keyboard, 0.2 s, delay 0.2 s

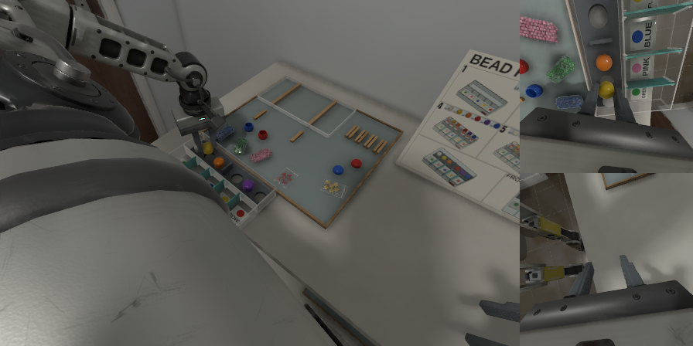R 309 397 39, -35 87 36, 71 0 70, 48. L -142 483 463, 1 100 0, -89 1 -45, 27. Base. Head 50 53. Camera 1341, 0 80 61, 100 0 0

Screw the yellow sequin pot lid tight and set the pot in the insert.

L> a1 f5 s2 x27
